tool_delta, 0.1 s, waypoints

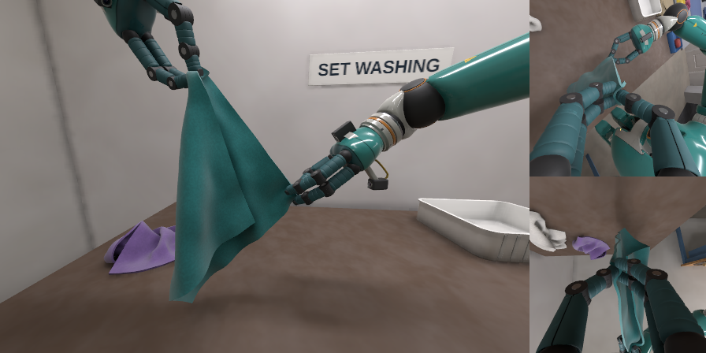R 56 88 291, -80 60 -3, 2 -2 -100, 0, tips 0 -6 146, 12 4 147, -12 5 147. L -99 -89 265, 67 75 -2, 62 -57 -53, 0, tips 0 6 142, 12 -9 145, -12 -8 145. Base. Head 8 12. Camera 294, 0 21 98, 100 0 0

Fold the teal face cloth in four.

R502499482501506501500t500525485i500481490m500479489 L503494502499501508500t500485492i500515493m500513494 B500500500
